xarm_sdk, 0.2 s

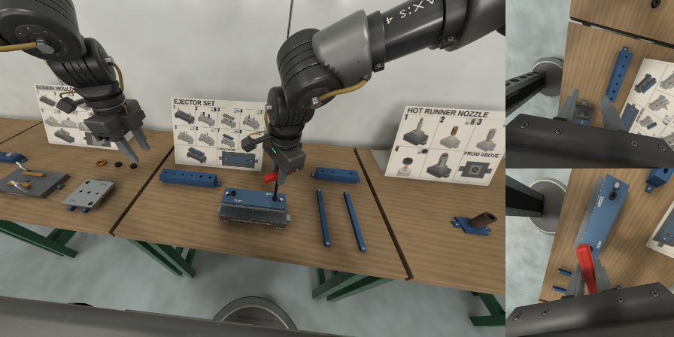R 445 -36 224, 0 0 -100, 85 53 0, 18. L 452 345 284, 0 0 -100, 100 -6 0, 40. Base. Camera 130 7 579, 69 6 -72, 9 -100 0
right.set_servo_cartesian([445.3, -36.4, 223.5, -179.9, 0.2, 122.1])
right.set_gripper_position(136)
left.set_servo_cartesian([452.4, 344.8, 284.4, -179.8, 0.2, 86.7])
left.set_gripper_position(309)
base.move(0.0, 0.0, 0.0)

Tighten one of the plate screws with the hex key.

right.set_servo_cartesian([445.5, -36.2, 221.4, -179.8, 0.2, 122.1])
right.set_gripper_position(0)
left.set_servo_cartesian([452.6, 344.7, 284.3, -179.8, 0.1, 86.7])
